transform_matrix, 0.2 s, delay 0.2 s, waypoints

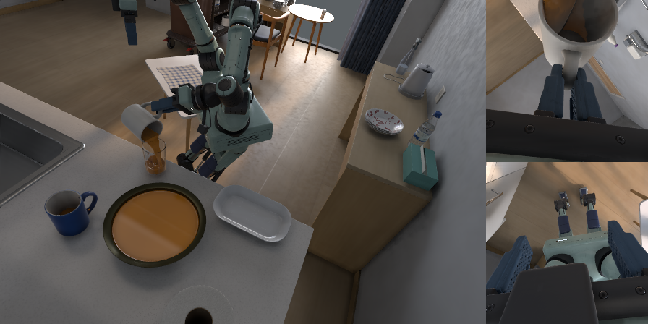R 297 22 279, 0 0 -100, 0 -100 0, 94. L 259 346 202, 81 -40 -43, 58 41 71, 14. Camera 340 1069 710, -35 -63 -70, -93 34 15
right matrix: 1.000 0.000 0.000 0.297 0.000 -1.000 0.000 0.022 0.000 0.000 -1.000 0.279; gripper: 0.094
left matrix: 0.105 0.579 0.808 0.259 0.821 0.408 -0.399 0.346 -0.561 0.706 -0.433 0.202; gripper: 0.014

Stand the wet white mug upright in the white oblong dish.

left matrix: 0.144 0.536 0.832 0.253 0.760 0.478 -0.440 0.356 -0.633 0.696 -0.339 0.205; gripper: 0.000
